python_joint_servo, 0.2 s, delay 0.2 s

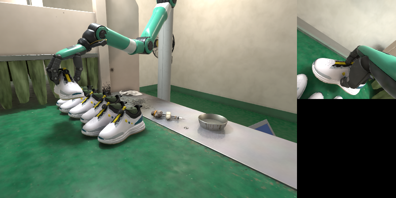R joints 29 36 69 -15 -58 19, 778 -420 202, 15 -16 -98, 68 -70 22, 51, tips 22 19 153, 30 91 154, 6 89 154. Camera 1501 1 353, -95 -8 -29, -9 100 0
arm.servo_j([0.505, 0.633, 1.209, -0.260, -1.014, 0.328])
arm.gripper.move(0.051)
arm.move_thumb(0.022, 0.019, 0.153)
arm.move_index(0.030, 0.091, 0.154)
arm.move_middle(0.006, 0.089, 0.154)

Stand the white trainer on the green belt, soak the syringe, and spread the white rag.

arm.servo_j([0.547, 0.742, 0.820, -0.280, -0.720, 0.365])
arm.gripper.move(0.036)
arm.move_thumb(0.024, 0.052, 0.146)
arm.move_index(0.030, 0.071, 0.150)
arm.move_middle(0.006, 0.079, 0.151)
